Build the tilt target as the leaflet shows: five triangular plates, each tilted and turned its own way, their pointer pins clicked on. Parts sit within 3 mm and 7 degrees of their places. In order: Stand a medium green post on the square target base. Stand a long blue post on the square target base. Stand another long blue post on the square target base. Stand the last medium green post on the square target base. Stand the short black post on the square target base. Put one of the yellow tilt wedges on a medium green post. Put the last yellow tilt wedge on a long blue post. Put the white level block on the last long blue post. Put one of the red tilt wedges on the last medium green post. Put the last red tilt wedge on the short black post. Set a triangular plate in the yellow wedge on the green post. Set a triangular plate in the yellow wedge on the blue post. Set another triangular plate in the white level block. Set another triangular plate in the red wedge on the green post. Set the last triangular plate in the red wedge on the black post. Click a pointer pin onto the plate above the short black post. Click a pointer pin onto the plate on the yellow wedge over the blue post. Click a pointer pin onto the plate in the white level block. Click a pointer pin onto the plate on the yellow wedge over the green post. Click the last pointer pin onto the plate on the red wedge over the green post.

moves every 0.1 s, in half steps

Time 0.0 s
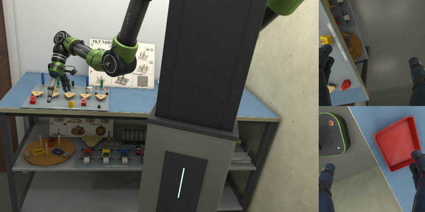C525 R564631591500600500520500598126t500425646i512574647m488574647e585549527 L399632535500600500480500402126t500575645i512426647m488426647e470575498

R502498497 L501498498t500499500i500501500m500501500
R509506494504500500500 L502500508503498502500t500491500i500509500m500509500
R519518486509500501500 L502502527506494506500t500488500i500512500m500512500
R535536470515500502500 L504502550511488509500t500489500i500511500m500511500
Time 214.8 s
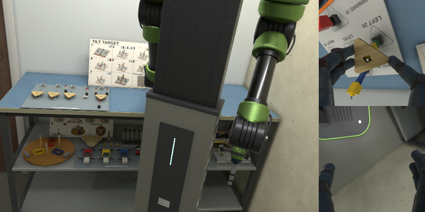C525 R606688500507598519535479591126t500425646i512574647m488574647e579600430 L527639658534594503414530540055t500536645i512464647m488464647e508613571

L503506499
L501506498
hold
hold
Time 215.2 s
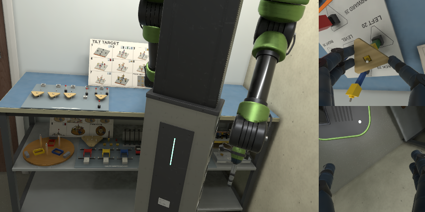C525 R606688500507598519535479591126t500425646i512574647m488574647e579600430 L528641659534594503414530540055t500536645i512464647m488464647e508613570

hold
Lt500495499i500505499m500505499
Lt500498500i500502500m500502500
Lt500501500i500499500m500499500
Lt500502500i500497500m500497500
Lt500503500i500496500m500496500
Lt500504500i500495500m500495500
Lt500505500
hold
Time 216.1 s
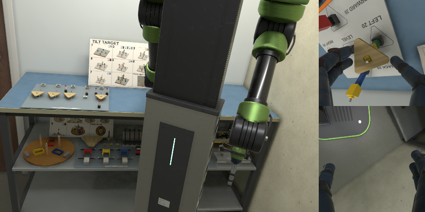C525 R606688500507598519535479591126t500425646i512574647m488574647e579600430 L528641659534594503414530540066t500542645i512459647m488459647e508613570

hold
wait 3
L497486498
L489472495
L470460488
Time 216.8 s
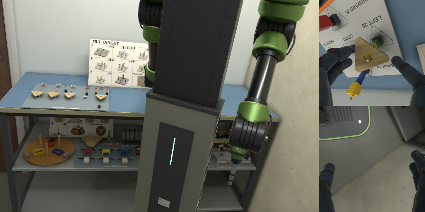C525 R606688500507598519535479591126t500425646i512574647m488574647e579600430 L527639659534594504414530540068t500543645i512458647m488458647e508613571

L448460477t500499500i500501500m500501500
L419470463500496500500t500495500i500503500m500503500
L399482450503492499500t500499500i500501500m500501500
L385494443502486501500t500496500i500503500m500503500
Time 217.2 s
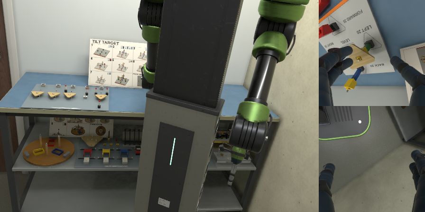C525 R606689500507598519535479591126t500425646i512574647m488574647e579600430 L515633653534594505413530539063t500540645i512460647m488460647e503615567

L381500441501480503500t500501500i500501500m500500501
L381504441498474506500m500500501
L383504442499470509500m500499500
L383506442498466511500i500499500
